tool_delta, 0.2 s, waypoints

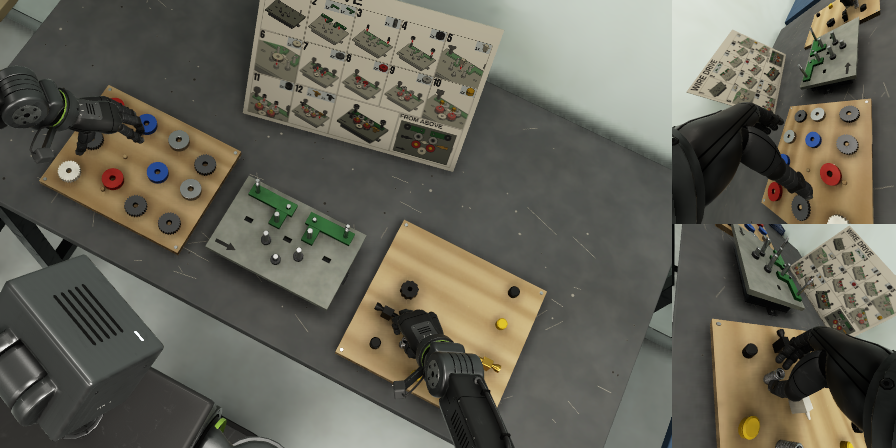R 225 1362 315, -1 100 2, -30 -2 95, 24, tips 13 21 104, 20 58 105, 5 57 106, -8 34 55, -18 33 50. L -281 1252 614, 0 100 0, -95 0 -30, 81, tips 13 10 103, 18 -89 104, 3 -90 105, -11 -90 102, -24 -88 86. Base. Camera 1396, 7 93 36, 100 -8 0

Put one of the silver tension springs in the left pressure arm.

R500499501500500500499t500501500i500499500m500499500r500500500l501500500 L500500500t500500500i500500500m500500500l500500500 B500500500
